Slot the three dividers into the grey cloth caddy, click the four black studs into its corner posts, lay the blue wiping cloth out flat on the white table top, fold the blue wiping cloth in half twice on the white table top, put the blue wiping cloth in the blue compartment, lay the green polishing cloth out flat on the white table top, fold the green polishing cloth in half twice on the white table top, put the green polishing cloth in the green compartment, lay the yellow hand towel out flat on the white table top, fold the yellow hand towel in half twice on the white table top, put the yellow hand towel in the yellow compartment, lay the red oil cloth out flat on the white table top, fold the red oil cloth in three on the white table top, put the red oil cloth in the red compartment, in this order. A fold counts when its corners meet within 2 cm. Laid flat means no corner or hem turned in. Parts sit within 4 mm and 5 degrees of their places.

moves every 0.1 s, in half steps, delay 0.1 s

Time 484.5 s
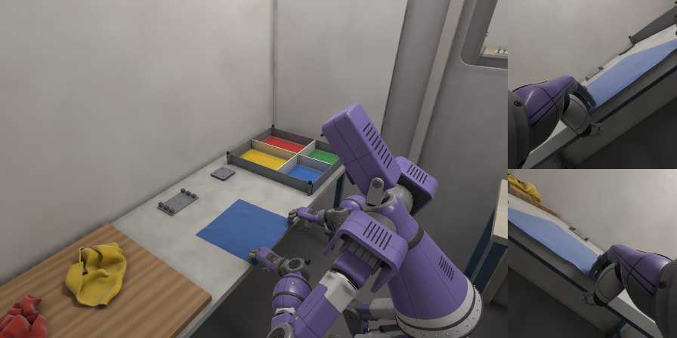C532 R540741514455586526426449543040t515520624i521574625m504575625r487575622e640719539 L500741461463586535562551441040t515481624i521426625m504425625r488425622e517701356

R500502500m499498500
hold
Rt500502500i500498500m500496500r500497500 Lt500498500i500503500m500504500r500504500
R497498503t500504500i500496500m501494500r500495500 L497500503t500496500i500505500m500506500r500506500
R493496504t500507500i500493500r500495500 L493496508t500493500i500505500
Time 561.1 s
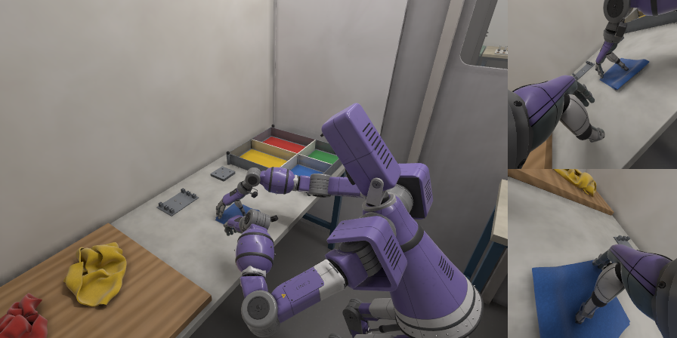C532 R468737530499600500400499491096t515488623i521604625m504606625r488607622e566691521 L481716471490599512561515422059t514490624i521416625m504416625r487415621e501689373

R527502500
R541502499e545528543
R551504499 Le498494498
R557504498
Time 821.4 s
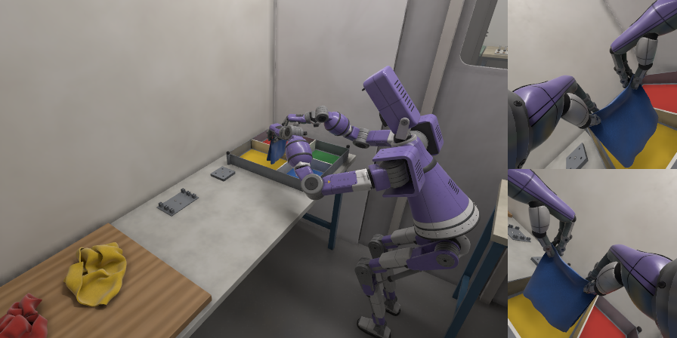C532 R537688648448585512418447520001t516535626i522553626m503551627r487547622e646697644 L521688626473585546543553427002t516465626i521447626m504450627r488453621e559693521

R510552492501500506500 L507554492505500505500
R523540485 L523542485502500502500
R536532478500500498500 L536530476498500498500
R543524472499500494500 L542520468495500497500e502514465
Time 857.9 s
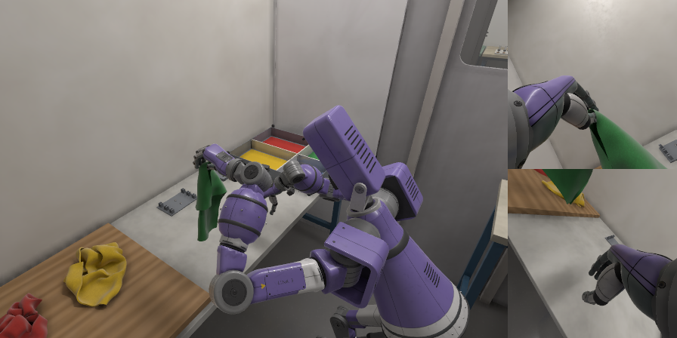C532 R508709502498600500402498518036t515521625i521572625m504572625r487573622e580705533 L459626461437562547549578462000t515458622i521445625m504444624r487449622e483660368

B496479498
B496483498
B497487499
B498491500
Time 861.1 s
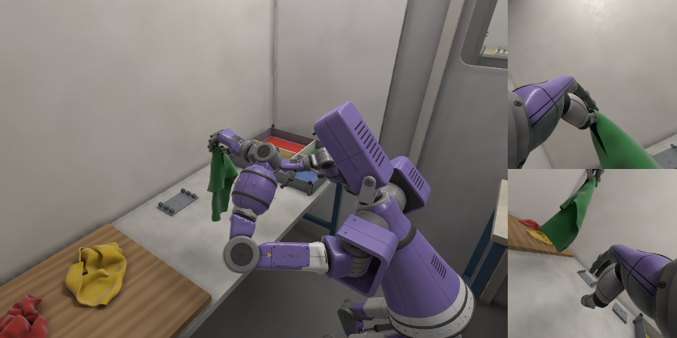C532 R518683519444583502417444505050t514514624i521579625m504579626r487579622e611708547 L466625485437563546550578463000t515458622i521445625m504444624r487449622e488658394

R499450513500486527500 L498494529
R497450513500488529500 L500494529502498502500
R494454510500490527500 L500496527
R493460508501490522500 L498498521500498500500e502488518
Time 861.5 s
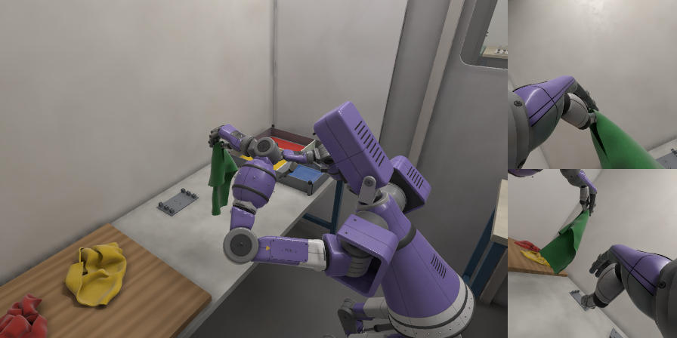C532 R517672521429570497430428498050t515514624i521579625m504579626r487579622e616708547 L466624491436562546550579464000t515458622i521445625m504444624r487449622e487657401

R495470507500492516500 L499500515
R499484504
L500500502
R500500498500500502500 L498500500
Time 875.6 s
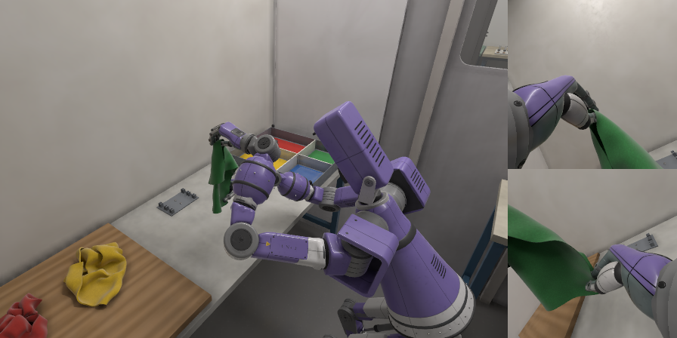C532 R465691501444526421418500558000t515540625i521552626m503551626r487547621e579714527 L466624494436562545551578464000t515458622i521445625m504444624r487449622e488655404

hold
hold
hold
hold
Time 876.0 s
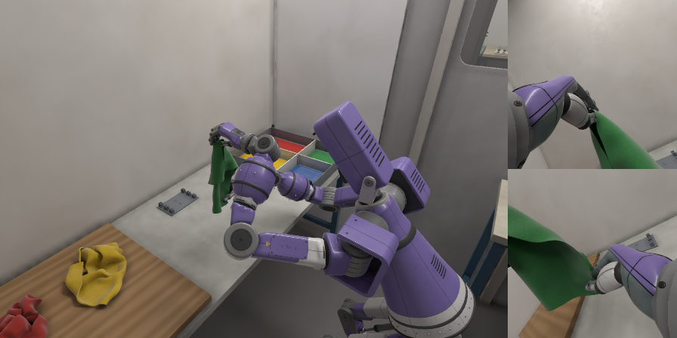C532 R465691501444526421418500558000t515540625i521552626m503551626r487547621e579714527 L466624494436562545551578464000t515458622i521445625m504444624r487449622e488655404

hold
hold
hold
hold
hold
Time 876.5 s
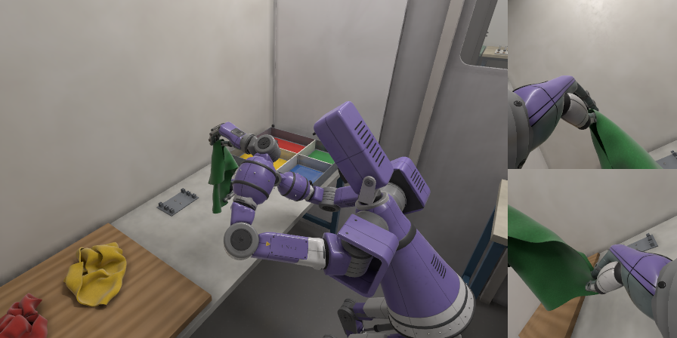C532 R465691501444526421418500558000t515540625i521552626m503551626r487547621e579714527 L466624494436562545551578464000t515458622i521445625m504444624r487449622e488655404

hold
hold
hold
hold
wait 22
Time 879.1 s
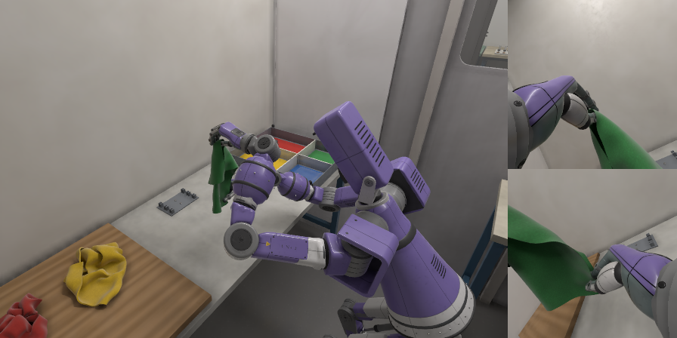C532 R465691501444526421418500558000t515540625i521552626m503551626r487547621e579714527 L466624494436562545551578464000t515458622i521445625m504444624r487449622e488655404

hold
hold
hold
hold
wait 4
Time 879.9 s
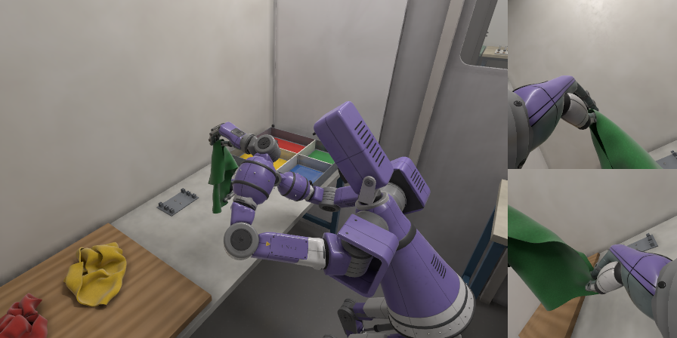C532 R465691501444526421418500558000t515540625i521552626m503551626r487547621e579714527 L466624494436562545551578464000t515458622i521445625m504444624r487449622e488655404

hold
hold
hold
R508490508506498501500 L497504497500502498500
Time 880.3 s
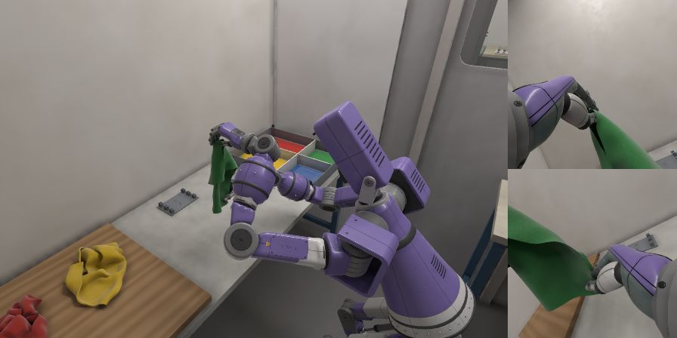C532 R465691501444526421418500558000t515540625i521552626m503551626r487547621e579714527 L466624494436562545551578464000t515458622i521445625m504444624r487449622e488655404

R518476516515494503500 L494508491497504497500
R525462529522490505500 L491510486497504497500
R531454540526488506500 L490514482497506497500
R538450543530488506500 L487516480497506495500
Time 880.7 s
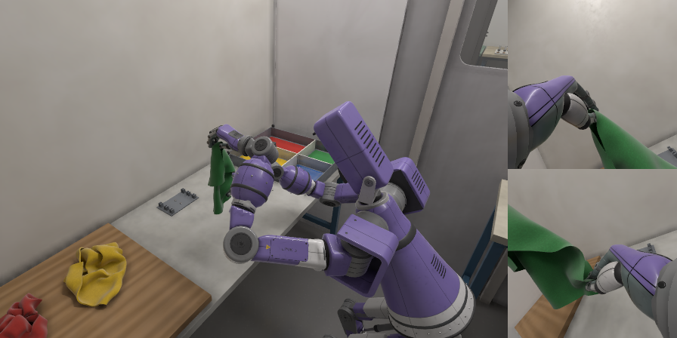C532 R470686506448535422416491553000t515540625i521552626m503551626r487547621e581710531 L464626492438564546551577462000t515458622i521445625m504444624r487449622e487656401

R540450542530486506500 L487516480495508495500
R542450542528486506500 L488518482495508495500
R542450540528488508500 L488520484497506495500
R540448534530490508500 L491524488496508493500
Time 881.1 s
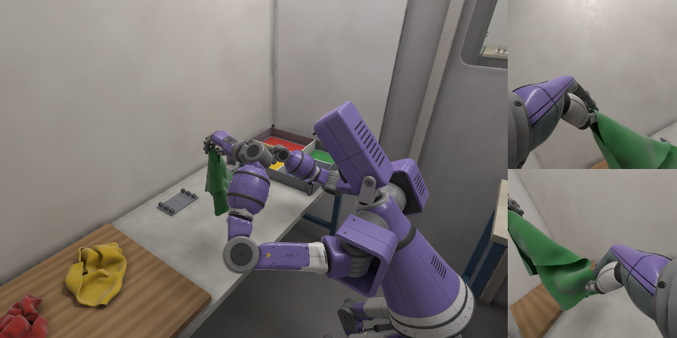C532 R479675515453549427412476541000t515541625i521552626m503551626r487547621e585702540 L462630488444568547552573456000t515458622i521445625m504444624r487449622e488659395

R537444527531492510500 L492528490496510491500
R533440519529494510500 L494532491493512487500
R532440515529498512500 L496534493493514487500
R536436513530498514500 L499536494495516487500
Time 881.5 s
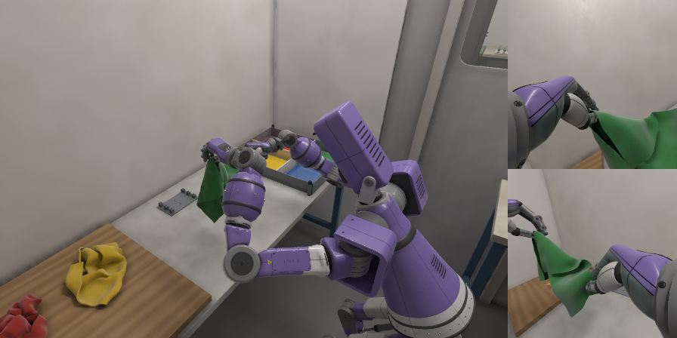C532 R487663521452561437412462529000t515541625i521552626m503551626r487547621e588693546 L461636486453574548554567449000t515458622i521445625m504444624r487449622e488662390

R539436512530498514500 L499538496495516485500
R539436510530498514500 L504540499493514485500
R534438507529498512500 L509542502493514487500e503508485
R530438504523498513500e511462514 L515540505495514487500
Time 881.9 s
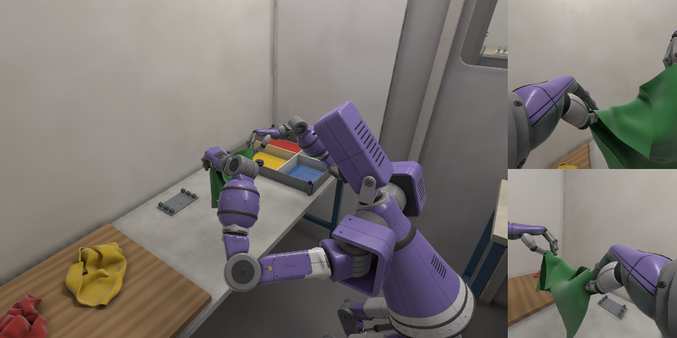C532 R495650524446569452417447518000t515541625i521552626m503551626r487547621e591686550 L462645485467580549554559440000t515458622i521445625m504444624r487449622e489665386

R528438498520500514500 L518540506495514487500
R526438496518500515500 L520540514495514487500
R520440496517500513500 L519540520495512487500
R519436494518500515500 L521540522493512487500
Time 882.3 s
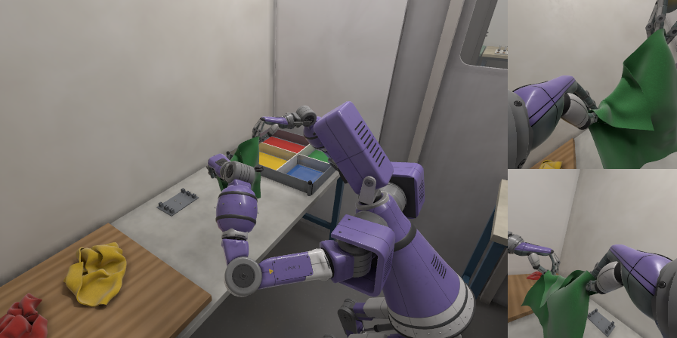C532 R500636524439569462423437509000t515541625i521552626m503551626r487547621e593678552 L466654487480585549553551432000t515458622i521445625m504444624r487449622e489667384

R518440490516502515500 L523540520493512487500
R517452492513502511500 L520532516495508489500
R513464495508500508500 L515524513498506492500
R508482498505500505500 L508512507499504496500
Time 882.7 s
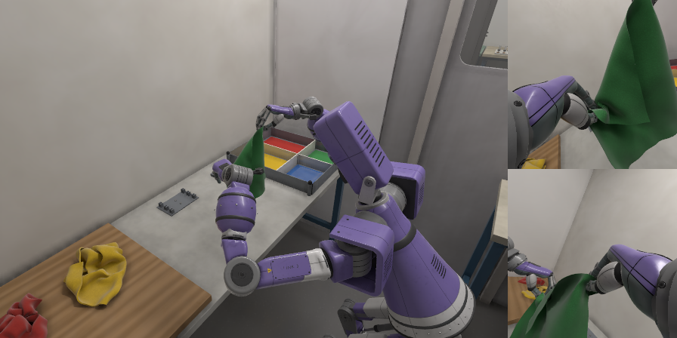C532 R504624523432567471429429502000t515541625i521552626m503551626r487547621e592672553 L471662491491588546552544427000t515458622i521445625m504444624r487449622e488670387

L502504502
R500500500500500500500 L500500500
hold
hold
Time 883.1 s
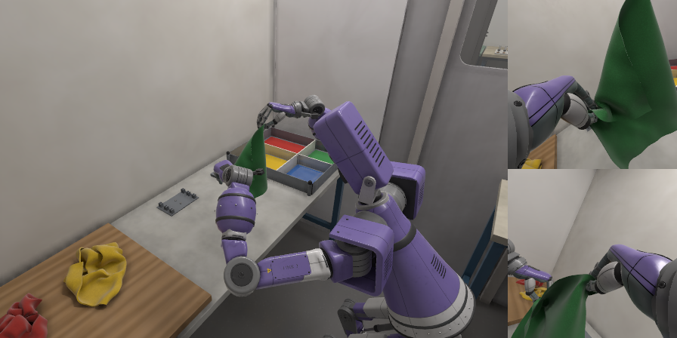C532 R504623523431567472430428501000t515541625i521552626m503551626r487547621e593671553 L472663492492588546551543426000t515458622i521445625m504444624r487449622e488671387

hold
hold
hold
hold
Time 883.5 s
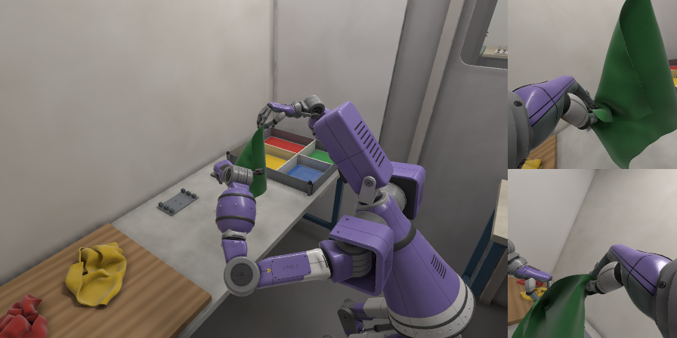C532 R504623523431567472430428501000t515541625i521552626m503551626r487547621e593671553 L472663492492588546551543426000t515458622i521445625m504444624r487449622e488671387

hold
hold
hold
hold
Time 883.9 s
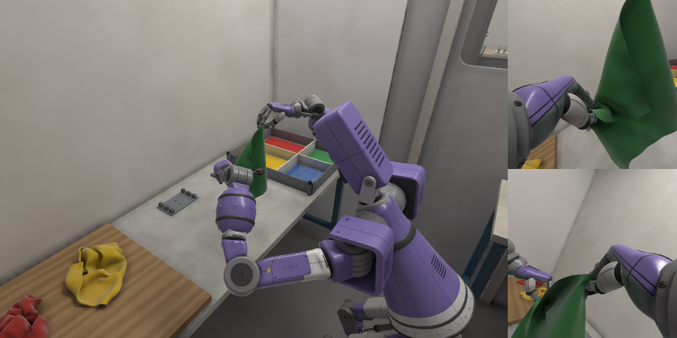C532 R504623523431567472430428501000t515541625i521552626m503551626r487547621e593671553 L472663492492588546551543426000t515458622i521445625m504444624r487449622e488671387

hold
hold
hold
hold
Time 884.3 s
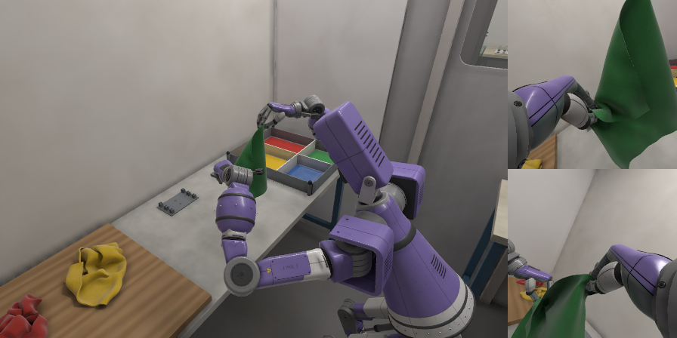C532 R504623523431567472430428501000t515541625i521552626m503551626r487547621e593671553 L472663492492588546551543426000t515458622i521445625m504444624r487449622e488671387

hold
hold
Lt502491497r500499500
Lt501496499i500503499m501500500r500497500
L500500502t500506501i500496500m500495501r500492500
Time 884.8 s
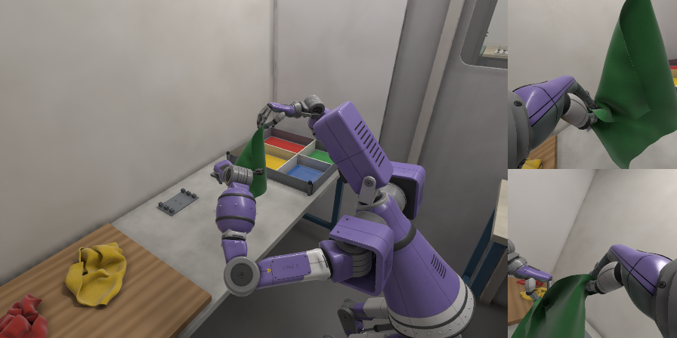C532 R504623523431567472430428501000t515541625i521552626m503551626r487547621e593671553 L472663492492588546551543426000t515458622i521445625m504444624r487449622e488671387

L500498502t500516502i500487500m500488501r500485500
L499492494t500511502i500493501m500495501r500492500
L495478479t500511502i500491501m500493501r500491500
L495472466502502498500t500504500i500497500m500498500r500497500
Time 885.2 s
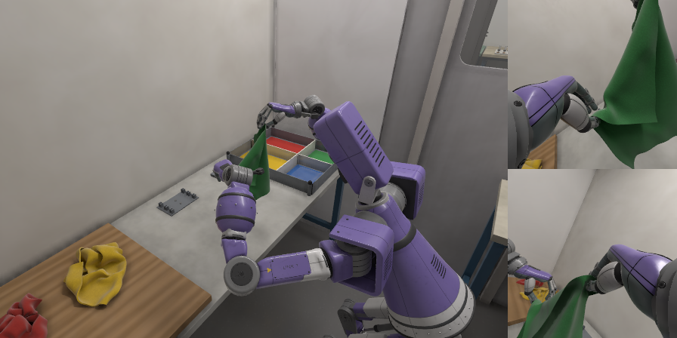C532 R504623523431567472430428501000t515541625i521552626m503551626r487547621e593671553 L472662492492588546551543426018t515469624i521436625m504436625r487436622e488670387

L500482461503508495500t500508500i500492500m500492500r500492500
L504502462506514490500t500508500i500492500m500492500r500492500
L511528469509520484500t500507500
L514542472510522479500
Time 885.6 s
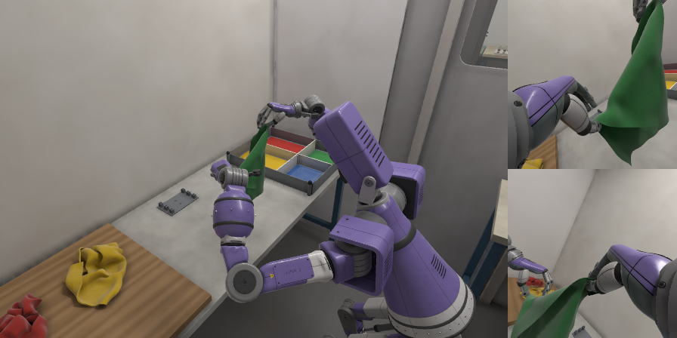C532 R504623523431567471430428501000t515541625i521552626m503551626r487547621e593671553 L472659484498587549549543424033t515477624i521429625m504429625r487429622e490670380

L516546472512524479500
L515542474512522481500
L510534479509518484500
L506522488506512488500
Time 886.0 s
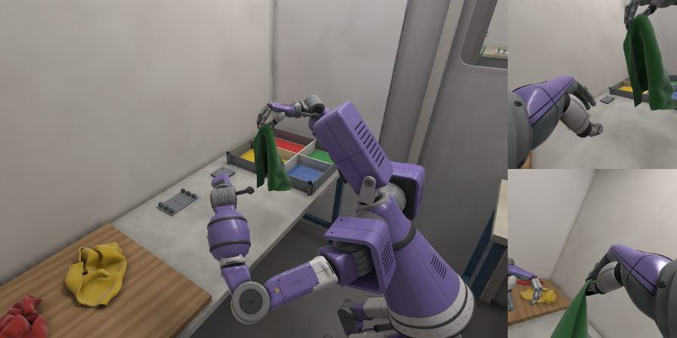C532 R504623523431567471430428501000t515541625i521552626m503551626r487547621e593671553 L476668478519582554542543420039t515481624i521426625m504426625r487425622e494677370

L503512495
hold
hold
L500500500
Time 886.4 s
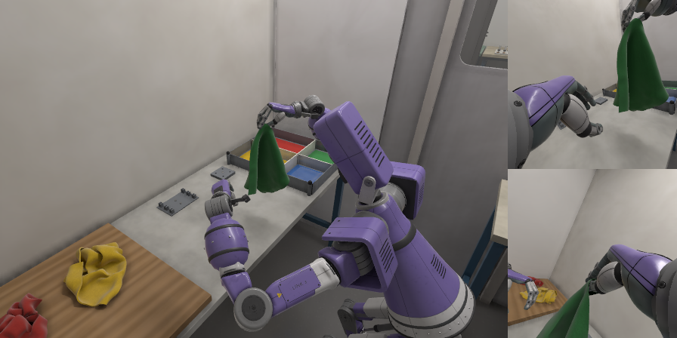C532 R504623523431567471430428501000t515541625i521552626m503551626r487547621e593671553 L477671477526579555540544419039t515481624i521426625m504426625r487425622e496679368

hold
hold
hold
hold
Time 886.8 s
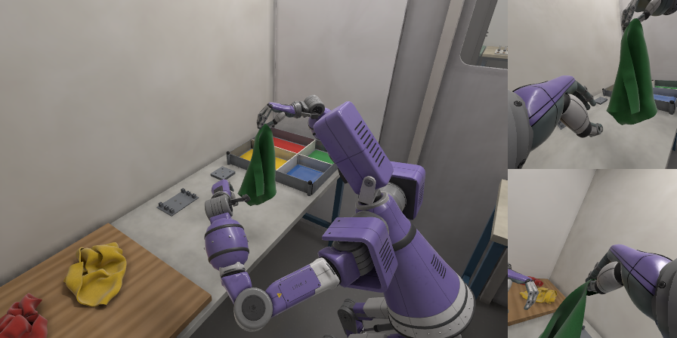C532 R504623523431567472430428501000t515541625i521552626m503551626r487547621e593671553 L477671477526579555540543419039t515481624i521426625m504426625r487425622e496679368

hold
hold
hold
hold
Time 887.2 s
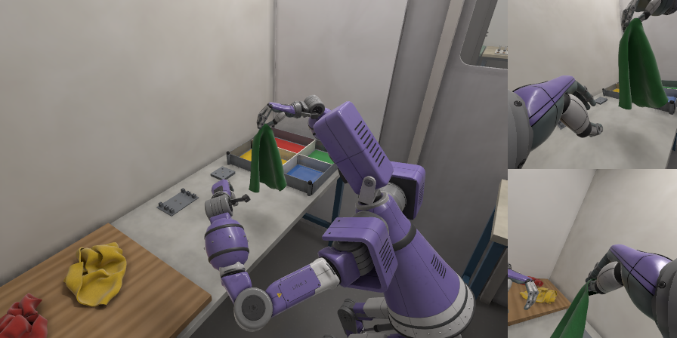C532 R504623523431567472430428501000t515541625i521552626m503551626r487547621e593671553 L477671477526579555540543419039t515481624i521426625m504426625r487425622e496679368

hold
hold
hold
hold
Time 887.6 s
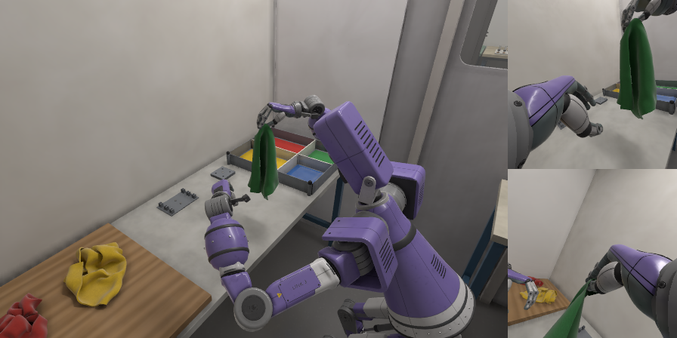C532 R504623523431567472430428501000t515541625i521552626m503551626r487547621e593671553 L477671477526579555540543419039t515481624i521426625m504426625r487425622e496679368

hold
hold
hold
hold
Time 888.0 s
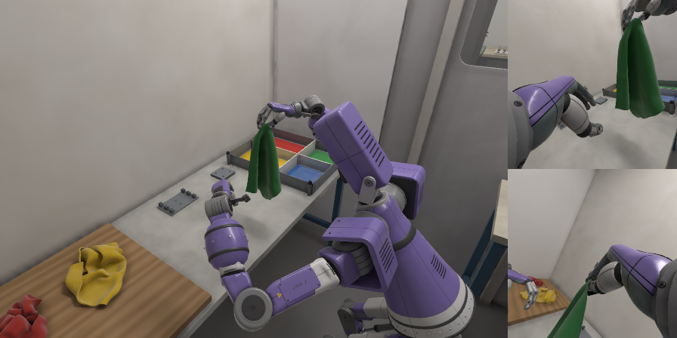C532 R504623523431567472430428501000t515541625i521552626m503551626r487547621e593671553 L477671477526579555540543419039t515481624i521426625m504426625r487425622e496679368

hold
hold
hold
hold
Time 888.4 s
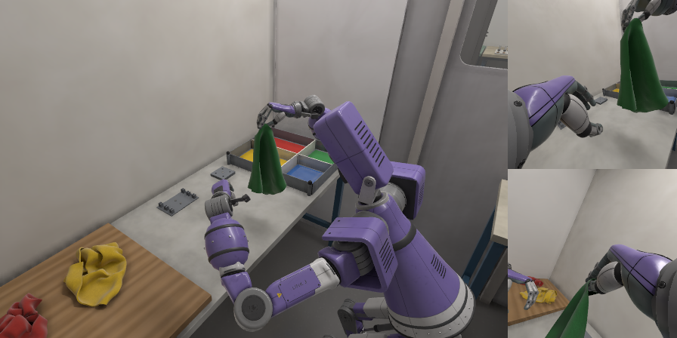C532 R504623523431567472430428501000t515541625i521552626m503551626r487547621e593671553 L477671477526579555540543419039t515481624i521426625m504426625r487425622e496679368

hold
hold
hold
hold
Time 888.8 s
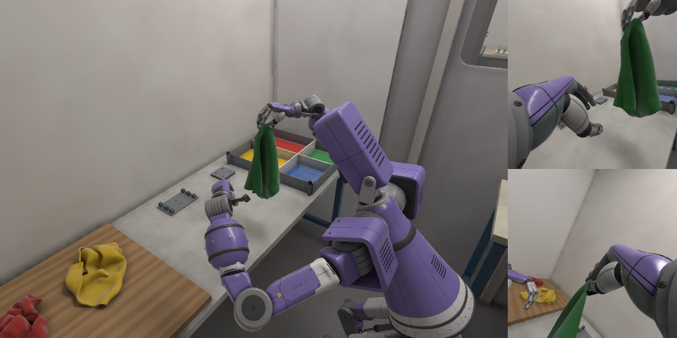C532 R504623523431567472430428501000t515541625i521552626m503551626r487547621e593671553 L477671477526579555540543419039t515481624i521426625m504426625r487425622e496679368

hold
hold
hold
hold
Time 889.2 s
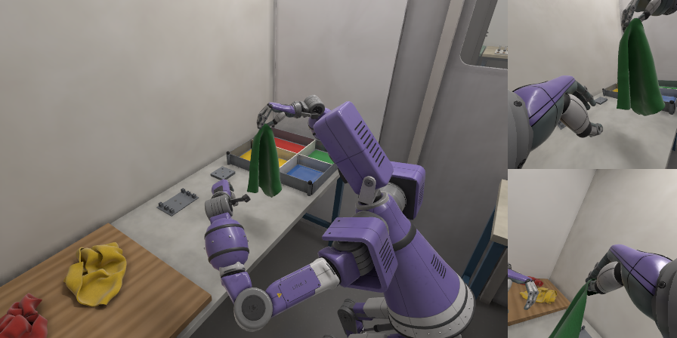C532 R504623523431567472430428501000t515541625i521552626m503551626r487547621e593671553 L477671477526579555540543419039t515481624i521426625m504426625r487425622e496679368

hold
hold
hold
hold
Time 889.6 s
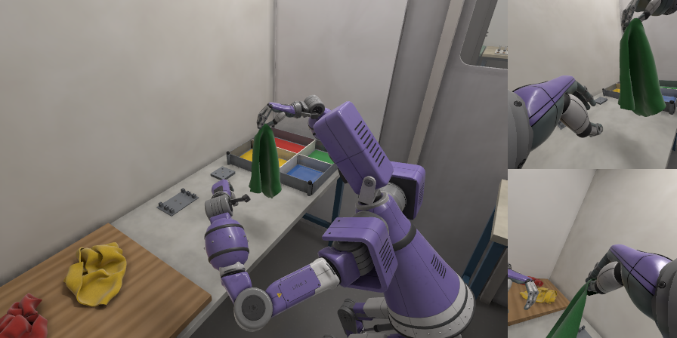C532 R504623523431567472430428501000t515541625i521552626m503551626r487547621e593671553 L477671477526579555540543419039t515481624i521426625m504426625r487425622e496679368

hold
hold
hold
hold
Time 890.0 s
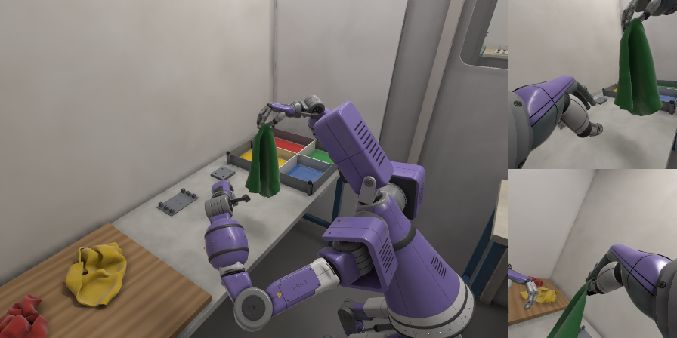C532 R504623523431567472430428501000t515541625i521552626m503551626r487547621e593671553 L477671477526579555540543419039t515481624i521426625m504426625r487425622e496679368

hold
hold
hold
hold
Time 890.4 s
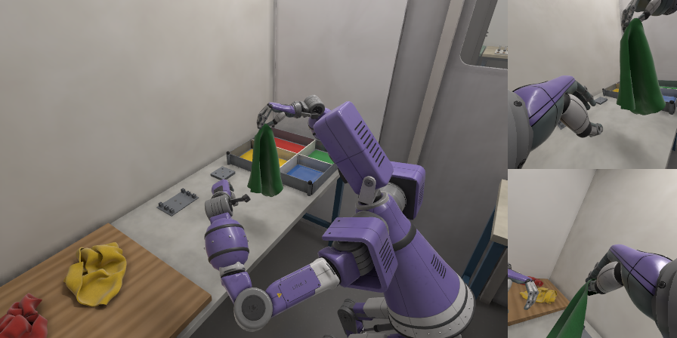C532 R504623523431567472430428501000t515541625i521552626m503551626r487547621e593671553 L477671477526579555540543419039t515481624i521426625m504426625r487425622e496679368

hold
hold
hold
hold
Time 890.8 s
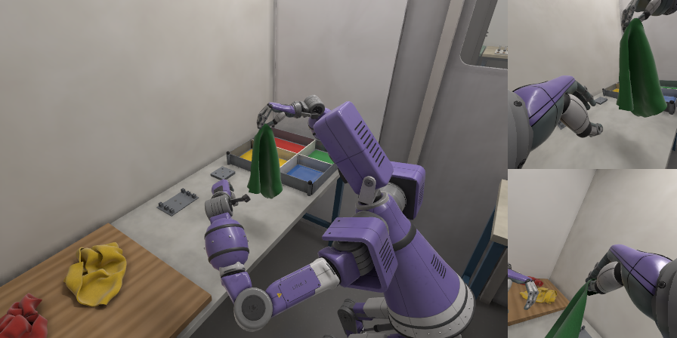C532 R504623523431567472430428501000t515541625i521552626m503551626r487547621e593671553 L477671477526579555540543419039t515481624i521426625m504426625r487425622e496679368

hold
hold
hold
hold
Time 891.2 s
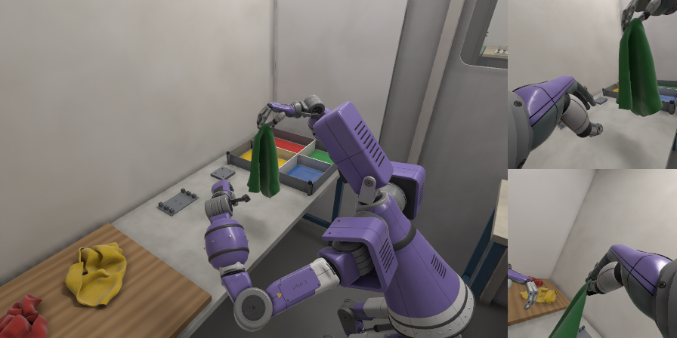C532 R504623523431567472430428501000t515541625i521552626m503551626r487547621e593671553 L477671477526579555540543419039t515481624i521426625m504426625r487425622e496679368

hold
hold
hold
hold
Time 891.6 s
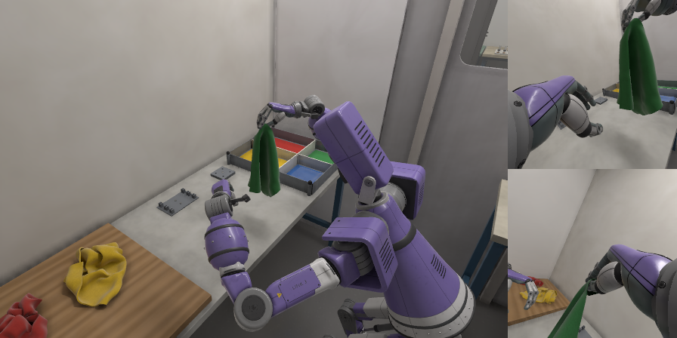C532 R504623523431567472430428501000t515541625i521552626m503551626r487547621e593671553 L477671477526579555540543419039t515481624i521426625m504426625r487425622e496679368

hold
hold
hold
hold
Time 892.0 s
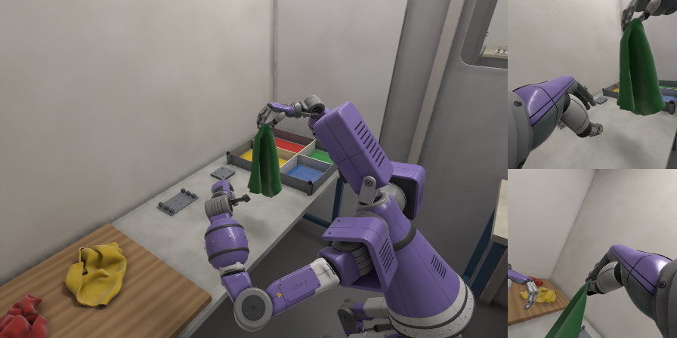C532 R504623523431567472430428501000t515541625i521552626m503551626r487547621e593671553 L477671477526579555540543419039t515481624i521426625m504426625r487425622e496679368

hold
hold
hold
hold
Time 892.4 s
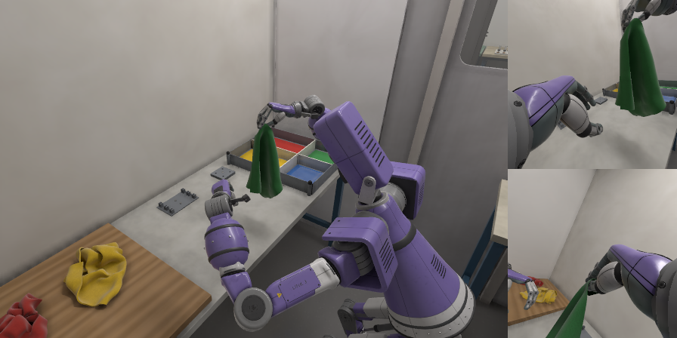C532 R504623523431567472430428501000t515541625i521552626m503551626r487547621e593671553 L477671477526579555540543419039t515481624i521426625m504426625r487425622e496679368

hold
hold
hold
hold
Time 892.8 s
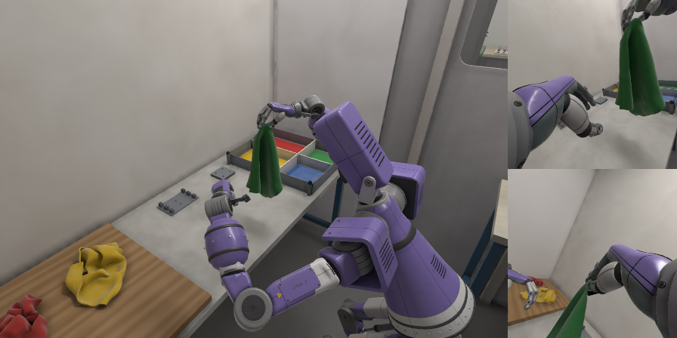C532 R504623523431567472430428501000t515541625i521552626m503551626r487547621e593671553 L477671477526579555540543419039t515481624i521426625m504426625r487425622e496679368

hold
hold
hold
hold
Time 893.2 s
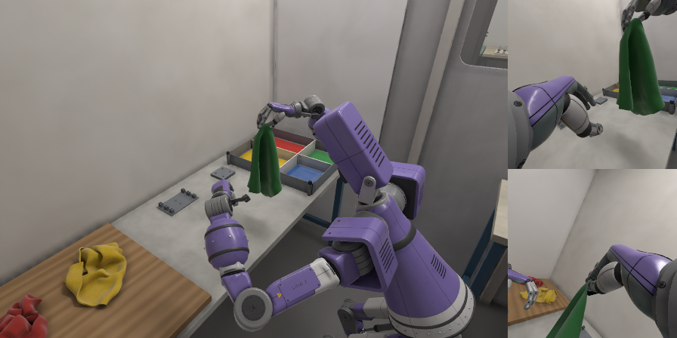C532 R504623523431567472430428501000t515541625i521552626m503551626r487547621e593671553 L477671477526579555540543419039t515481624i521426625m504426625r487425622e496679368

hold
hold
hold
hold
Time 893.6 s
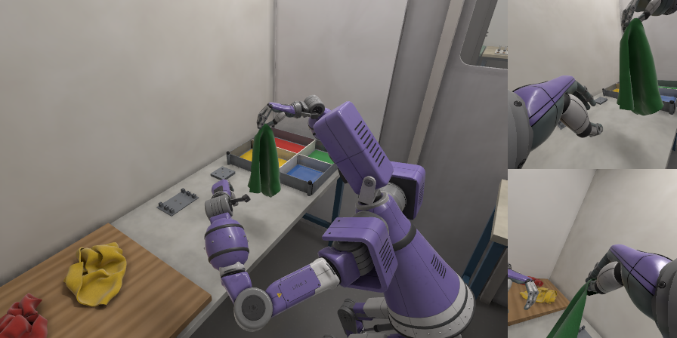C532 R504623523431567472430428501000t515541625i521552626m503551626r487547621e593671553 L477671477526579555540543419039t515481624i521426625m504426625r487425622e496679368

hold
hold
hold
R498502500500496500500 L498502500499502496500
R496504501500490500500 L496504501499502494500
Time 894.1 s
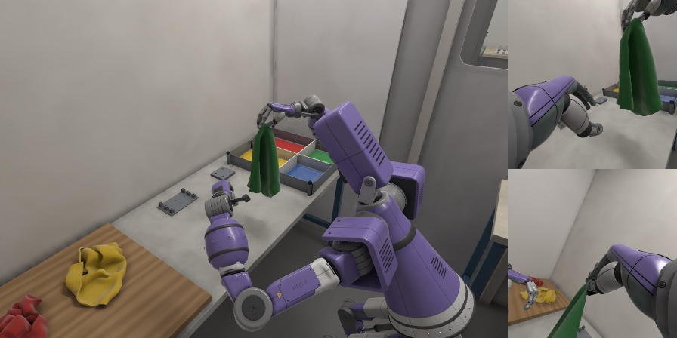C532 R504623523431567472430428501000t515541625i521552626m503551626r487547621e593671553 L477671477526579555540543419039t515481624i521426625m504426625r487425622e496679368

R494508501500484500500 L492508502498504490500
R494510501500482500500 L492510502497504486500e496500509
R493510504500480500500 L490508502497504486500
R495510503500478500500 L489508505497504486500t500499500i500501500
